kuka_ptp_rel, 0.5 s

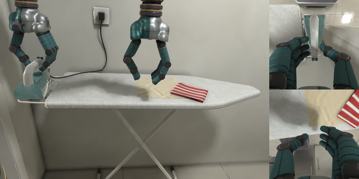R joints -64 82 -23 60 14 56 55, 530 490 999, 3 0 -100, 99 -13 3, 48, tips 0 -39 231, 37 37 235, 0 37 235, -37 37 235. L joints 99 12 11 137 -12 12 -77, 37 618 992, 0 -1 -100, -100 0 0, 43, tips 0 38 231, 37 -34 234, 0 -34 234, -37 -34 234. Torso joints 242. Camera 392 -201 1262, 12 89 -43, 99 -10 7

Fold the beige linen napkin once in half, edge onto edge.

R: PTP_REL {A1 -0.01, A2 -0.09, A3 0.01, A4 0.17, A5 0.01, A6 -0.10, A7 -0.04}
R: GRIP(48.8)
L: PTP_REL {A1 1.54, A2 -2.13, A3 1.60, A4 0.29, A5 1.82, A6 1.78, A7 -1.71}
L: GRIP(50.4)
